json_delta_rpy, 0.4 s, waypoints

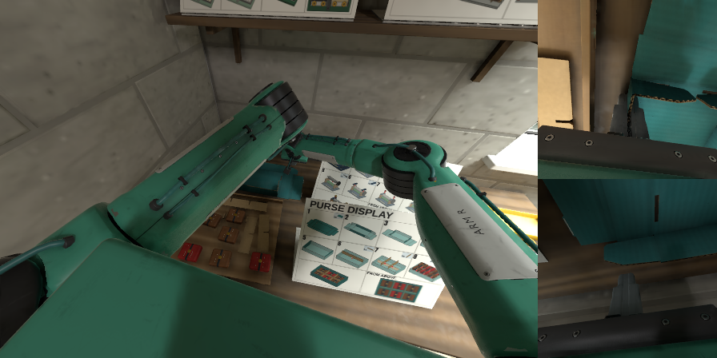R 769 93 925, 45 3 -89, -7 100 0, 0. L 579 347 880, 7 1 -100, 100 6 7, 2. Base. Head 17 49. Camera 132 24 1527, 63 19 -75, 29 -96 0

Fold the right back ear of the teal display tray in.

{"right": {"position": {"x": -7.3, "y": -1.0, "z": -30.6}, "rotation": {"roll": 0.1, "pitch": 1.4, "yaw": 0.0}}, "left": {"position": {"x": 0.2, "y": 0.3, "z": -0.4}, "grip": 0.00}, "head": {"pan": 0.1, "tilt": 0.0}}
